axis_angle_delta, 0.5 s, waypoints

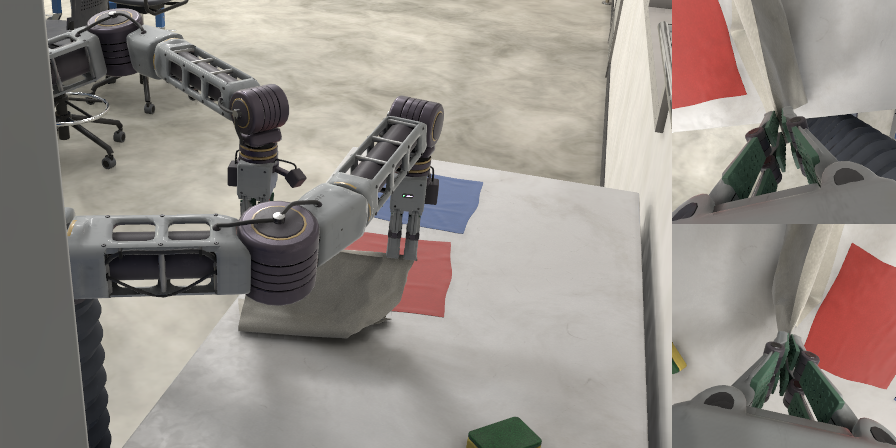R 708 -189 175, -1 0 -100, 57 82 0, 2. L 500 -43 173, -1 1 -100, -57 -82 0, 8. Camera -47 -1269 889, 44 77 -46, 88 -47 5

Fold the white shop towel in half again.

right position: 0.9 -0.5 9.0; rotation: -0.27 -0.30 -0.91 0.6; gripper: 0.2
left position: 0.9 -0.5 10.0; rotation: -0.86 -0.51 -0.07 0.4; gripper: 0.7
